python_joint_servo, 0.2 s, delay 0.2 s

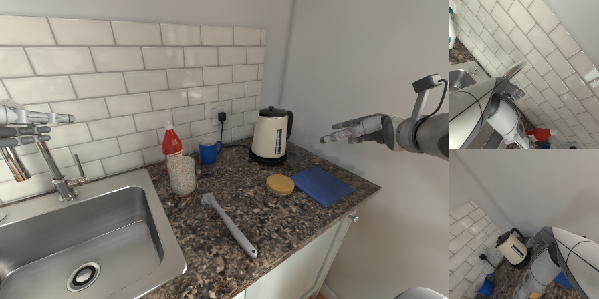R joints -33 66 82 134 -105 80 -72, 368 -506 277, 85 34 -41, 32 -94 -11, 74, tips 9 -10 133, 17 112 134, 7 47 80, -11 43 71. L joints 69 50 -20 117 -126 86 -44, 618 62 334, 46 -85 -26, -79 -52 33, 104, tips 9 10 133, 25 -112 135, 7 -113 135, -11 -113 131. Torso joints 655. Camera 131 -49 466, 75 -45 -48, -52 -86 0
right.servo_j([-0.573, 1.145, 1.440, 2.333, -1.834, 1.402, -1.264])
right.gripper.move(0.074)
right.move_thumb(0.009, -0.010, 0.133)
right.move_index(0.017, 0.112, 0.134)
right.move_middle(0.007, 0.047, 0.080)
right.move_ring(-0.011, 0.043, 0.071)
left.servo_j([1.210, 0.879, -0.343, 2.047, -2.194, 1.498, -0.762])
left.gripper.move(0.104)
left.move_thumb(0.009, 0.010, 0.133)
left.move_index(0.025, -0.112, 0.135)
left.move_middle(0.007, -0.113, 0.135)
left.move_ring(-0.011, -0.113, 0.131)
torso.move(0.655)

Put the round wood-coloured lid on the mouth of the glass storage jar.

right.servo_j([-0.626, 1.267, 1.233, 2.481, -2.101, 1.566, -0.948])
right.move_middle(0.006, 0.047, 0.081)
left.servo_j([1.209, 0.879, -0.344, 2.046, -2.194, 1.498, -0.763])
